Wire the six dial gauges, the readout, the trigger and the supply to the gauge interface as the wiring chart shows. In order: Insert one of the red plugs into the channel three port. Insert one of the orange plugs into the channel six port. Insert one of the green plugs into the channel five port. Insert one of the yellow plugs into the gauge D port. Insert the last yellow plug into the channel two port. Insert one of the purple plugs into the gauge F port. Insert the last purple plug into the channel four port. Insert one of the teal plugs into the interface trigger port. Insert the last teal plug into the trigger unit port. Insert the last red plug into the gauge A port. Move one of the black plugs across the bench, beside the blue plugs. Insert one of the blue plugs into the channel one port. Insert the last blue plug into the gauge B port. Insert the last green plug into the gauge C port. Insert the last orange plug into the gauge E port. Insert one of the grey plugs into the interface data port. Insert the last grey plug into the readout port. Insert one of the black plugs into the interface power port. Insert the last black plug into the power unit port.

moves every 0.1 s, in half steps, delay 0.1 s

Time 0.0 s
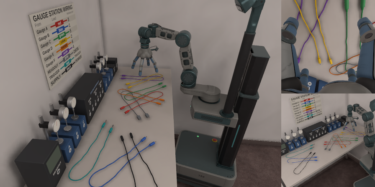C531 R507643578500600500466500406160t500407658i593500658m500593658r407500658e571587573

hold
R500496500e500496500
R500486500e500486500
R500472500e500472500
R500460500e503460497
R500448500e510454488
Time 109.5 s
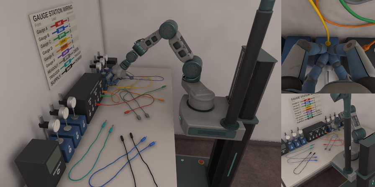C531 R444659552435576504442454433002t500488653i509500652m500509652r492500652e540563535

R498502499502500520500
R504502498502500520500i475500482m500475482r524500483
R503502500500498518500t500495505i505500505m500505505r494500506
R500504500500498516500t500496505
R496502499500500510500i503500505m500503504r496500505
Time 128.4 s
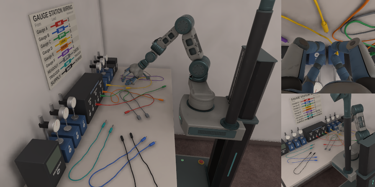C531 R474659557433573509440452436026t500477657i523500658m500522657r478500657e562556535

R515520504
Rm500501500
hold
hold
R499504502500492500500
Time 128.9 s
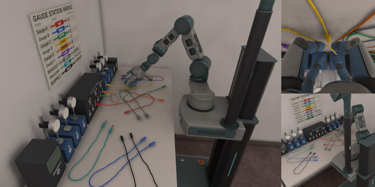C531 R477663558434574509439453436028t500477657i523500658m500523657r476500658e562557537

R499510502500484500500
R500516503498480499500
R500520503498478499500
R500528503
R500530503500494500500
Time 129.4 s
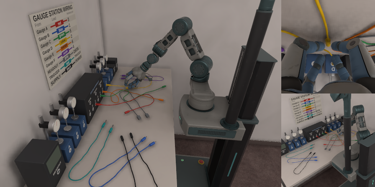C531 R477666559434575498448453428028t500477657i523500658m500524657r476500658e560560542

R500522500
R501514498t500499501i502500500
hold
Rt500496502i505500502
hold
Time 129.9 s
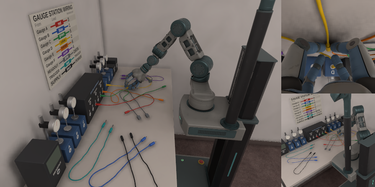C531 R477669559433575498450453427025t500480656i520500656m500524657r476500658e558563544

Rt500495503i506500503
Rt500501502i505500502m500494500r506500500
Rt500503500i498500499m500494498r507500497
Rt500511495i482500492m500480490r521500490
Rt500519489i469500482m500469480r532500480
Rt500521487i466500478m500469479r531500479
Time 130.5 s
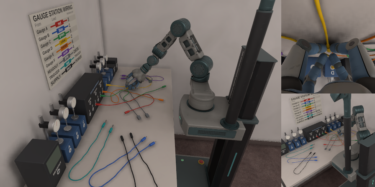C531 R477670559434575498450453427009t500483655i517500655m500512653r489500653e558563544

Rm500477483r523500483
Ri469500479m500477484
hold
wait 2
R498502499
R498490499
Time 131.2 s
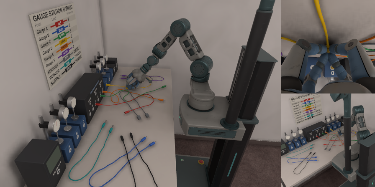C531 R477670559434575498450453427005t500484655i516500655m500509652r491500652e558563544

R500476497
R497456487t500515491i474500483m500480486r520500486e528480476
R490436474500502500500t500511495i481500489m500487492r513500492e533472463
R482418456t500505497i489500494m500495497r505500497e535464451
R474412437500504500500t500505497r505500497e537462443
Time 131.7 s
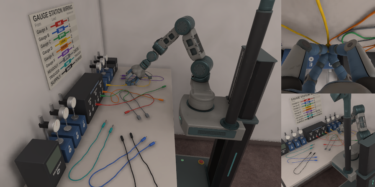C531 R476659555434575498449453428005t500485654i514500654m500509652r491500652e563559540

R468420419500504497500t500508496i485500492m500491495r509500495
R464434405500504497500t500511495i482500490m500487492r513500492
R459458393500506497500t500513493i479500486m500483489r517500489
R455480382501508498500t500515491i475500484m500481487r519500487
R453492378501506498500t500518489i472500480m500478484r522500484
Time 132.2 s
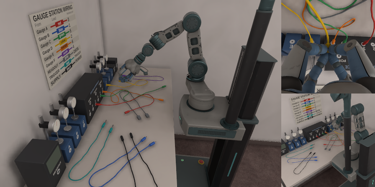C531 R466642528435576502444454431005t500485655i514500655m500509652r491500652e567551524

R453498375501506498500t500519488i471500479m500477483r523500483
R453502378498508499500t500517490i474500482m500480486r520500486
R453508378498508499500t500513493i479500486m500485490r515500490
R456524383501506498500t500515491i475500483m500481487r518500487
R460544392501506498500t500518489i472500480m500478484r522500484e424526432
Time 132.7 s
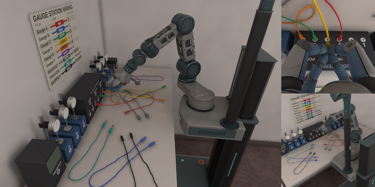C531 R455643499437577505440454434005t500485655i514500655m500509652r491500652e554551514

R460560407t500513493i479500487m500485490r515500490
R463564425500504500500i479500486
R461556450t500515491i475500483m500481487r519500487
R462540474t500518489i472500480m500478484r522500484
R472522493t500519488i471500479m500477483r523500483
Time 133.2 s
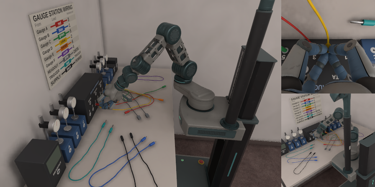C531 R444657478438578508437456436005t500485655i514500655m500509652r491500652e535559497

R482510500
Rt500517490i474500482m500480486r520500486
R497500500t500511494i481500488m500487492r513500492
Rt500506497i489500494m500495497r505500497
hold
hold
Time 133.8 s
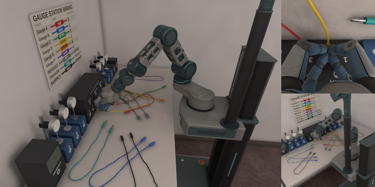C531 R441659478437578507437455436006t500485655i514500655m500510653r490500653e530562495

R499500502500498497500
R493502502498496493500
R490502502498496490500
R490502502499494492500
R492502501501496493500
R493500502
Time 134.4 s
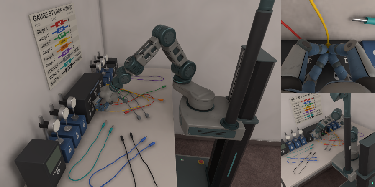C531 R439660478442581505437458434006t500485655i514500655m500510653r490500653e528562497

R492500501
R489500501
R489500501499500502500
R489500501499500504500
R489498504500500510500t500508495i485500491m500490494r510500494
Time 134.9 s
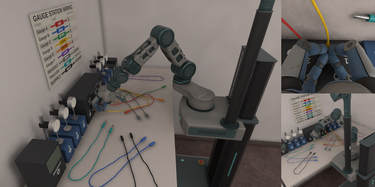C531 R437660478443582504437460434006t500485655i514500655m500510653r490500653e527563497

R490498502501500514500t500511494i482500489m500486492r513500492
Rt500514492i478500486m500483489r517500489
Rt500516491i475500484m500480487r519500487
Rt500518489i472500481m500478484r522500484
Rt500519488i471500479m500477482r523500482
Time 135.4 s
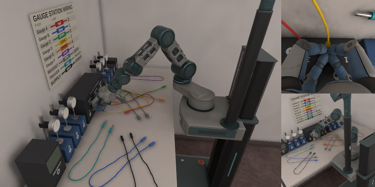C531 R436660478438579504439456434006t500484655i514500655m500509652r491500652e527563496

Rm500477483r523500483
hold
R495498503501500506500
R492498504501500508500
R492498504501500508500
R490498502501502508500
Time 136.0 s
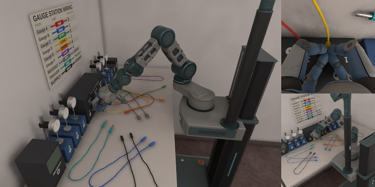C531 R436660478436577504441455433005t500484655i514500655m500509652r492500652e527563496

R490498502499502507500
hold
hold
hold
hold
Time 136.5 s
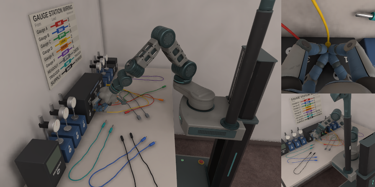C531 R436660478435576504442453434005t500484655i514500655m500509652r492500652e528564496

R492496504501500511500
R495494503502500523500
R496492502503502528500
R500494503503502528500
R496494502501500521500
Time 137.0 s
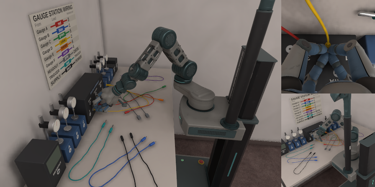C531 R436659478423564506449446433005t500484655i514500655m500509652r492500652e529565493

R493494502501500514500
R489494504
R487494503
hold
hold
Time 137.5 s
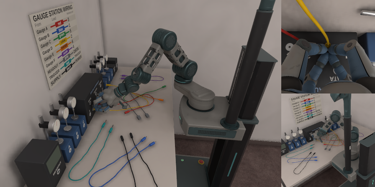C531 R436659479420560506452444433006t500484655i514500655m500509652r492500652e529566492

hold
R487496503
R485496503
R479496503
R476496504
R479496503
R482494503
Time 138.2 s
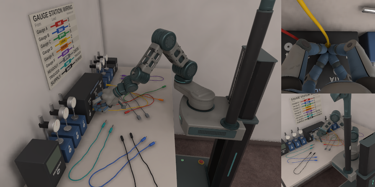C531 R434659479421561506452444433006t500484655i514500655m500509652r492500652e528566492

R482496503
hold
Rt500514492i476500482
hold
Rt500494505i505500505m500507506r494500506
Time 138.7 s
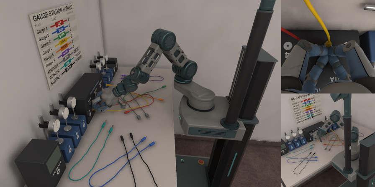C531 R434659479420560506453443433001t500489652i509500652m500509651r492500651e528566492

Rt500495505
R485498503t500496504i503500504m500506506
R482500503t500491502i511500502m500513505r486500504
R487502503t500489501i512500501m500516504r483500504
R493502502t500489500i511500500m500517504
